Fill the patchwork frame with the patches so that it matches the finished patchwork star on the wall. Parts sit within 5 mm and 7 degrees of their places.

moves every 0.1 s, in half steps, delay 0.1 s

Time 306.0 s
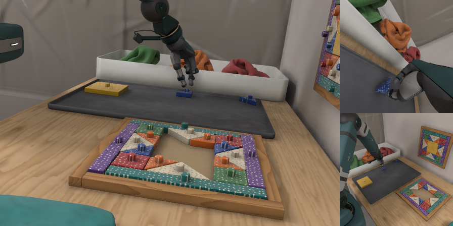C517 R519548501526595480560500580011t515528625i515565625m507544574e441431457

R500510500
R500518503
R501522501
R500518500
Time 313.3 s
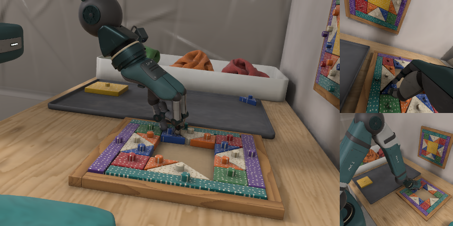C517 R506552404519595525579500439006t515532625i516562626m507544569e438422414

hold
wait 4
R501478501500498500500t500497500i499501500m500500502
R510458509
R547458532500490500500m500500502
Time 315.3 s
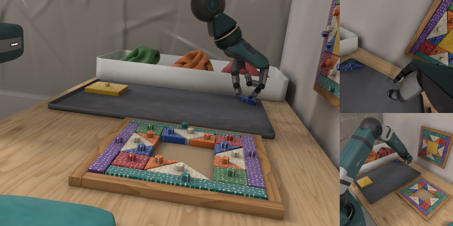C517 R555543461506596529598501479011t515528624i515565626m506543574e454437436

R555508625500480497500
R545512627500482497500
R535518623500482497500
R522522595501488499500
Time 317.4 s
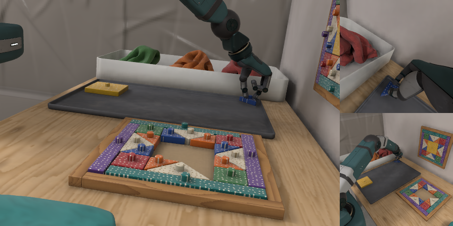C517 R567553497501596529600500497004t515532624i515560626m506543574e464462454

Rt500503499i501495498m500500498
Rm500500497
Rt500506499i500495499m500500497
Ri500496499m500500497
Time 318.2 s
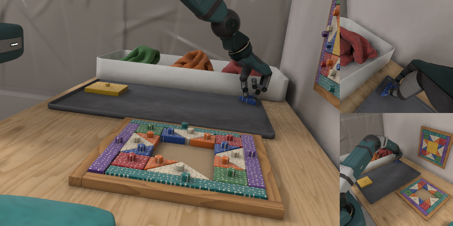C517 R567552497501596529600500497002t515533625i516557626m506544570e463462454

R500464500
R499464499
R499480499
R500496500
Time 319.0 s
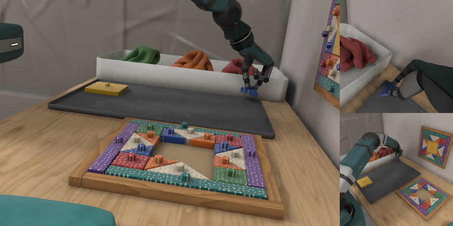C517 R567545497501596529600500497002t515533625i516557626m506544569e462458453

R498466428491498498500
R493484389487498496500
R486490366484500497500
R479488362483498498500
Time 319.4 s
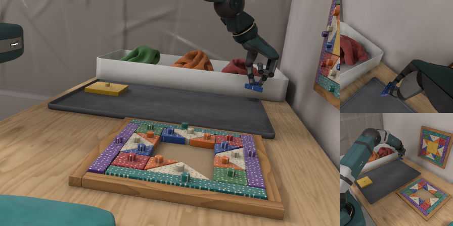C517 R567540487502597524600498498002t515533625i516557626m506544569e460451447

R472486367481498497500
R468488369483498498500
R460490368482498500500
R455490365482498500500
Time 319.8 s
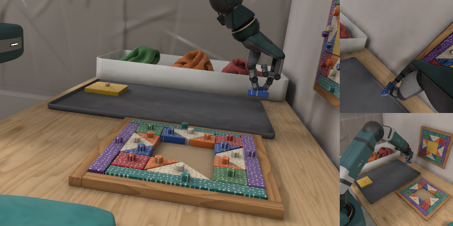C517 R562538456505599512600495499002t515533625i516557626m506544569e456440436

R448490370482498500500
R444492374480498501500
R440496376480498501500
R437500376480498501500
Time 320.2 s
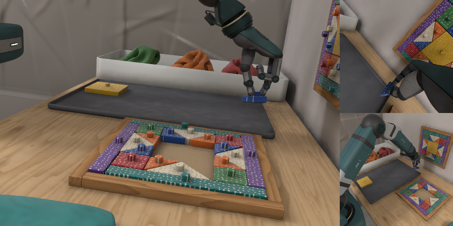C517 R552536430506600498600494501002t515533625i516557626m506544569e450432427

R433504378479498503500
R428510379479498505500
R422512384479498505500
R418514388479498505500t502505499m500500499
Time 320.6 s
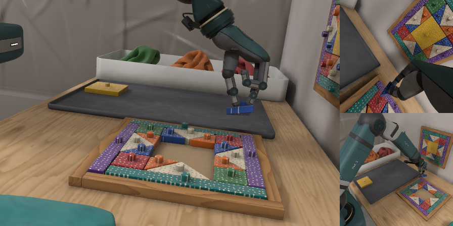C517 R540536408506599486600495503002t515533625i516557626m506544569e443426418

R414516401479498505500
R416526417482498505500
R445542445488498505500
R476556470
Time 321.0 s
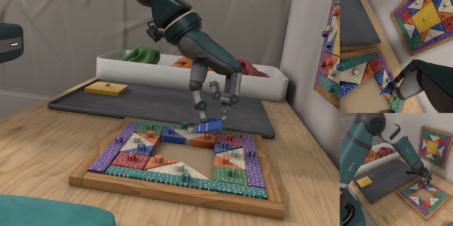C517 R521540384503596471600498506002t516533625i516557626m506544569e437422411

R496550480499502501500
R499530480500504500500
R497516479500504500500t500504499
R499510477500504500500
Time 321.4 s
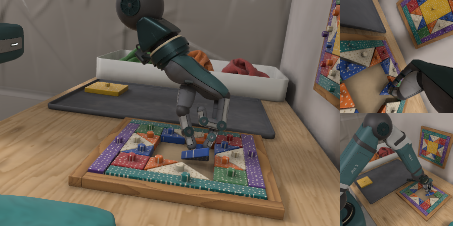C517 R518550379502595469600500505002t516533625i516557626m506544569e441426408

R502508477500504500500
R499508480500504500500
R498508487
R498504493
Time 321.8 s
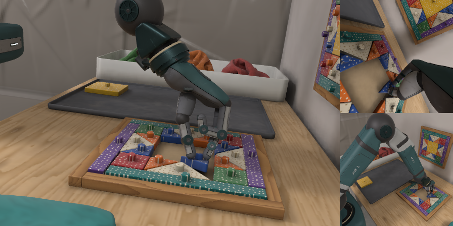C517 R518551375501595469600500502002t516533625i516557626m506544569e442428406

hold
hold
R501502490490490499500t499505498
R503502481480482498500
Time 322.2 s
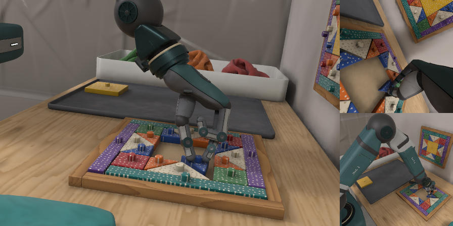C517 R518552374501595469600500502002t516533625i516557626m506544569e442428405

R503502479480482498500
R502502480486490501500
R501502487
R501502493497498500500
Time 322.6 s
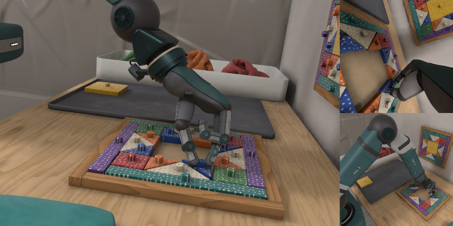C517 R519552371505591458599500512002t515533624i516557626m506544569e443429404

hold
hold
Rt500504499i500497499
Rt500501500i500499500
Rt500499500i500501500
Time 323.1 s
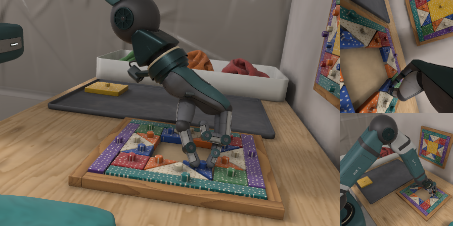C517 R519552369506590457599500513002t515533624i516557626m506544569e443430404

Rt500497500i500503500
Rt500496500i500504500
hold
Rt500497500
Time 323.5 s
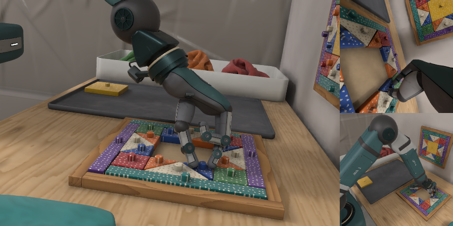C517 R519552369506590457599500513006t516531624i516560626m506544569e443430404

Rt500497500
Rt500497500
Rt499497500
hold
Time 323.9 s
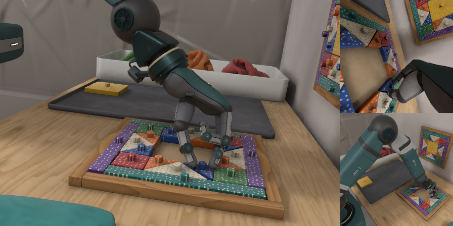C517 R519552369506590457599500513008t516529624i516561626m506544569e443430404

Rt499497501
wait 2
R499480499
R499460499
R499446499t500502500i499503500m500500502
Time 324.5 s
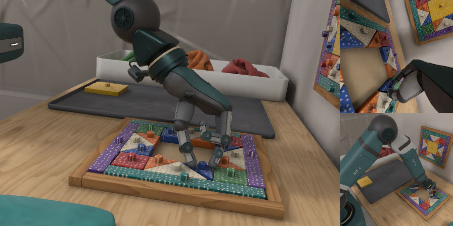C517 R519551369505590457599500513010t515527624i516561626m506544569e442429404

R500450500t500504500m500499503
R501468499i499502500m500499503
Rm500500502
Rm500500502
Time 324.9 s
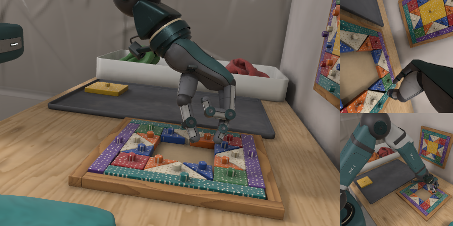C517 R519541369506590456599500513008t515529625i515564626m506543572e437424406

hold
Rm500500502
Rt500496501i500506501
Rt499483502i499520502
Rt500469501i499532500
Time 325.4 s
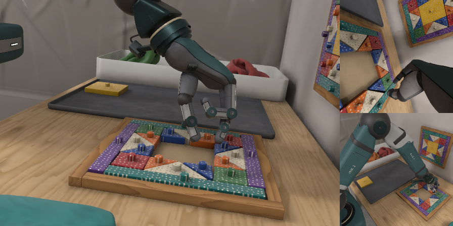C517 R519541369505590456599500513012t515528625i515568627m506543574e437424406

Rt500466498i500532497
Rt500474496i501522495
Rt500486497i501510497
hold
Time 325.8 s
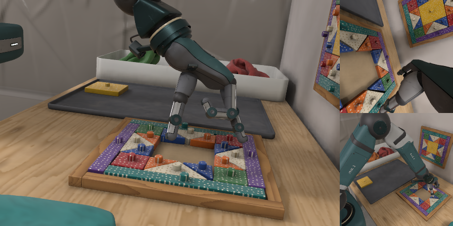C517 R519541369505590456599500513066t515491624i515602625m506543574e437424406

hold
R504498522503498500500t500505501i500494500
R507496552504494501500t500515501i500488500
R507496587504488501500t500515500i500488499
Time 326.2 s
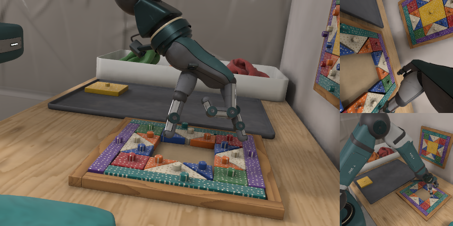C517 R520541372506590458599500514064t515491624i515598626m506543574e437424407

R507498611506484503500t500512495i500488489
R503498629507482504500t500510490i501487483
R499498633507480504500t501511484i501490485
R496496636507480504500t501510487i501491493
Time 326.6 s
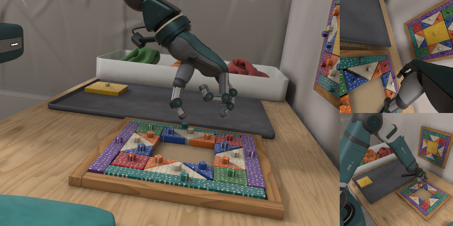C517 R520541395509592462597501525036t515510617i516579612m506543574e436421415

R492496638507480504500t501512492i501490498
R485494637507480504500t501510497
R473494637509480505500t501510499i501495500
R463496639509480505500t500499500i500499500
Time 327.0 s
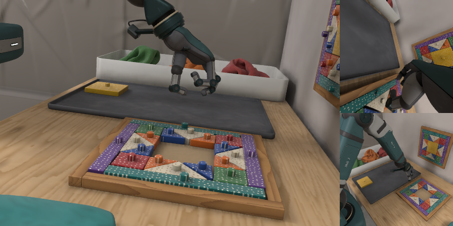C517 R517540421511594468592502539017t517523607i517568608m506543574e434418424

R455500640507478507500t499497499i500499499m500500497
R443504635507478507500t500501500i500498500m500501500
R434508627507480507500m500500501
R427510623506480508500t501504500
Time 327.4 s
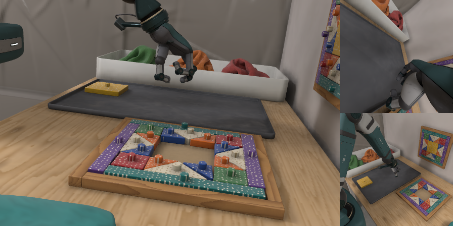C517 R507540448512596474585504553015t517525606i517567607m506544573e429416433

R424512620506478508500t500500499i500499500m499500500
R420512616506478508500t500501499i500497499m500500497
R415512609505478510500t500499500i500499500m500501500
R406516604505478510500t500501500i500498499m500500499
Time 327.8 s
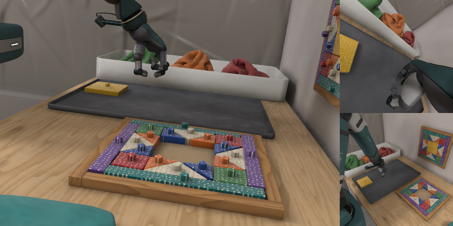C517 R491542470510597479576506565012t517527606i518564607m506543573e424414441

R402522600505478510500t501502501i500501501m500500502
R394524593505478510500i500501500m500500501
R395526583502478510500t500501500
R415528561502482507500
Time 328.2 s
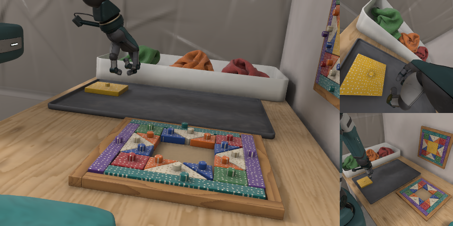C517 R474546487507598482566509575011t518528607i518565608m506543574e419414449

R443530540503490506500
R469520523502496504500
R485508511
hold
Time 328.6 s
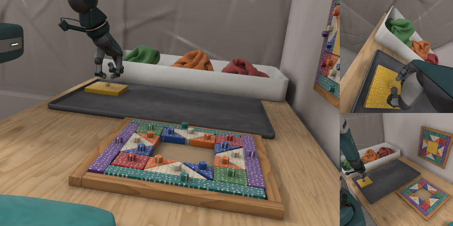C517 R462551495505598483558511581011t517528606i518565607m506543574e418415455

hold
hold
hold
R501512501
R503524500
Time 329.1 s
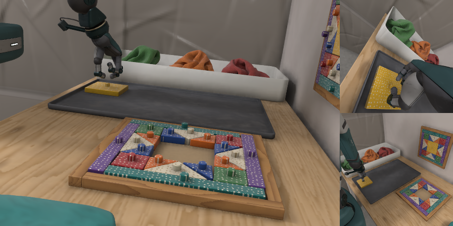C517 R461551496505598483558511581011t517528606i518565607m506543574e418415455

R503526500
R501518499
hold
R500502500
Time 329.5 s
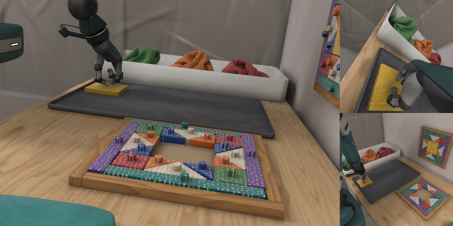C517 R462556495505598483558511581011t517528606i518565607m506543574e422418458

hold
R500500500t500505500i500495500
hold
hold
Ri500495500
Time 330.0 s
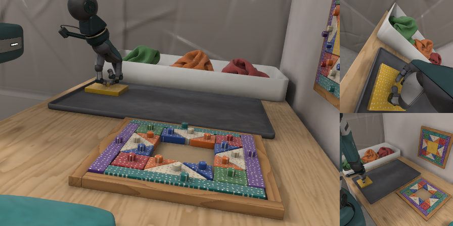C517 R462556496505598483558511581005t517532606i518562608m506543574e422418458

Rt500501500
Rt500502500i500495500
Rt500497500i500495500
Rt500500499i500499499
Rt501503498i501498498m500500497
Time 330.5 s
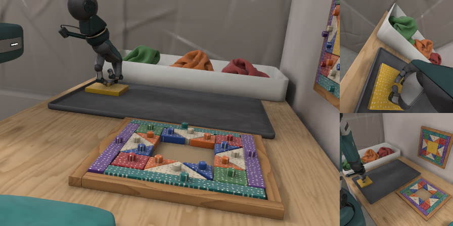C517 R462556496505598483558511581002t517533607i518557609m506543574e422418458

Rt501505498i501498498
Ri501497498m500500497
Rt500504499i500495498m500500497
Rm500500497
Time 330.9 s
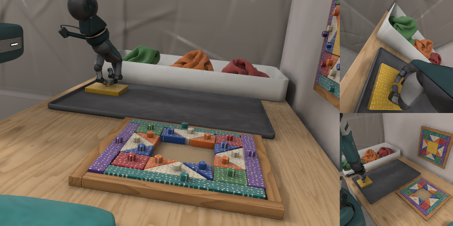C517 R462556496505598483558511581001t518534606i519557608m506544571e422418458

R501498499m500500497
R501494499
R501488499m500500497
R500476500
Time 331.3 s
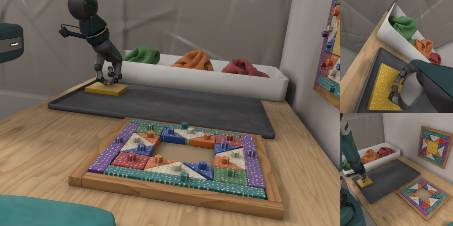C517 R462556495505598483558511580001t518534606i518557608m506544568e422418458

R500464500m500500497
R499466499
R499480499
Rm500501498
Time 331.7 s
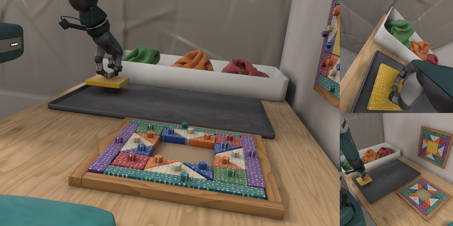C517 R462550495505598483558511581001t518534607i518557608m506544564e417415454

hold
hold
R510480495500504500500
R525462485501512501500
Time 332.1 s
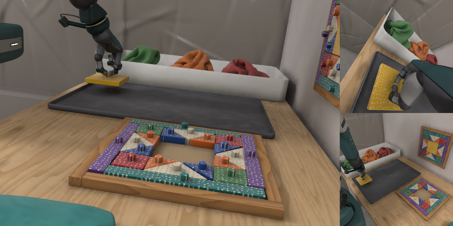C517 R462549495505598483558511581002t518534607i518557608m506545562e417414453

R557464457504528504500
R587476430507542504500
R603484412507550504500
R601484400507552504500
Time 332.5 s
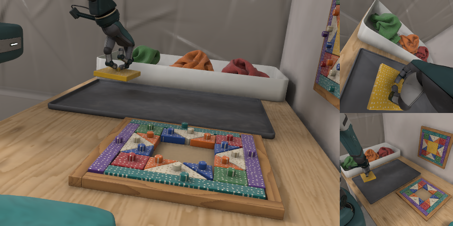C517 R472543488500599485572510569002t518534607i518557608m506545562e416412447

R593484390507552504500
R587486385509552502500
R581490380509550502500
R573494374507550501500
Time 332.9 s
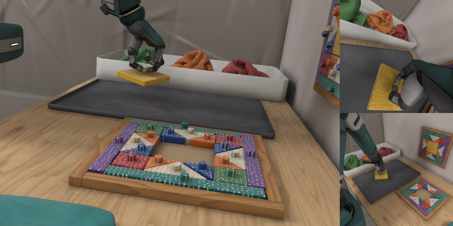C517 R491539469492599493591510539002t518534607i518557608m506545562e422413440

R565496371507548501500
R558498367508548500500
R547502362508548500500
R536502355507546498500
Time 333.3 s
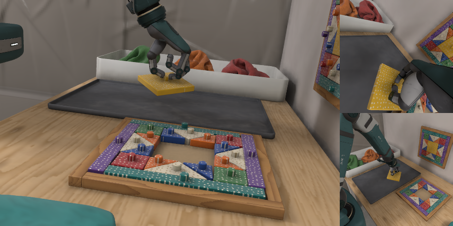C517 R505538445490599503599510506002t518534607i518557608m506545562e427414432

R530504353506546500500
R528508353507546498500
R518508355507544498500
R505506354506544497500
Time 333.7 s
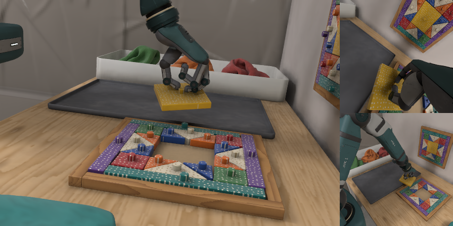C517 R512539418492599512596511474002t518534607i518557608m506545562e431417422

R494506357506542497500
R490512370506538497500
R493528413503524500500
R495538455500510500500
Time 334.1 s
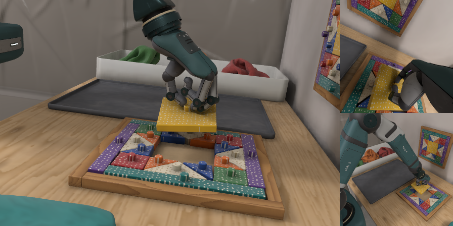C517 R513541391498598518585511448002t518534607i518557608m506545562e433419412

R498530482
hold
hold
hold
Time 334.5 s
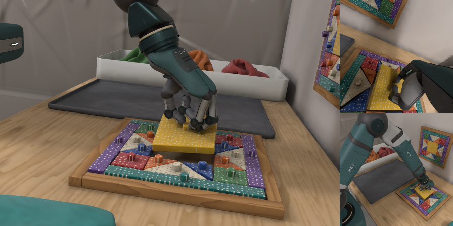C517 R513546385499598519582511444002t518534607i518557608m506545562e436423408

R500508500
R501514499497498500500
R500520500
R499522501
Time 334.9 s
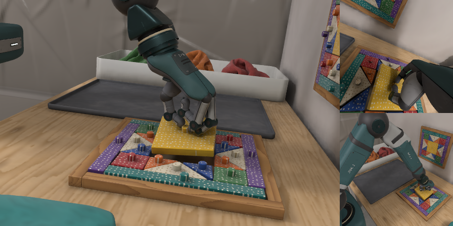C517 R513548385499598518583511445002t518534607i518557608m506545562e437423408

R499526501500500500500
R503526500
R504516498
hold
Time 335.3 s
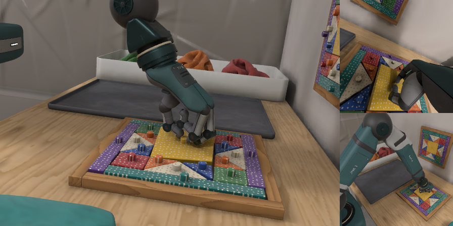C517 R513553385499598518583511445002t518534607i518557608m506545562e440426407

hold
hold
hold
R502508504
R502514507500498500500
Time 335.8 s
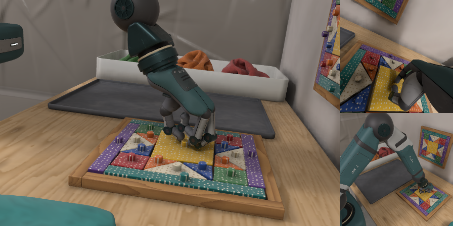C517 R513554385499598518583511445002t518534607i518557608m506545562e441427406

R502512507
hold
hold
hold
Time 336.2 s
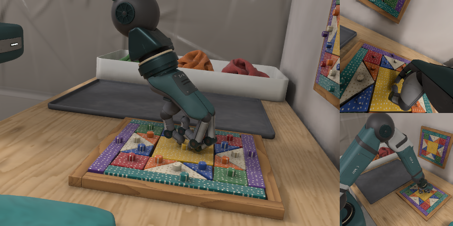C517 R513555386499598518583511446002t518534607i518557608m506545562e442428406

hold
Rt500502499i500498499
R500502500t500499500i500499500
Rt500498500i500502500
Rt500495501i499505500
Rt500493501i499509500m500499503
Rt500498500i499506500m500499507
Rm500498507
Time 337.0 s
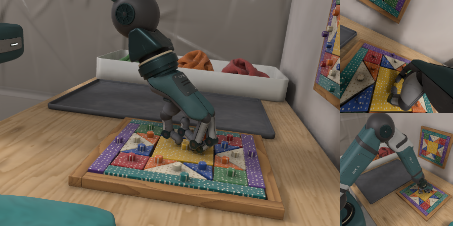C517 R513556386499598518583511446009t518529607i518562608m506544563e442428406

Rt500502499m500500506
Rm500500505
hold
hold
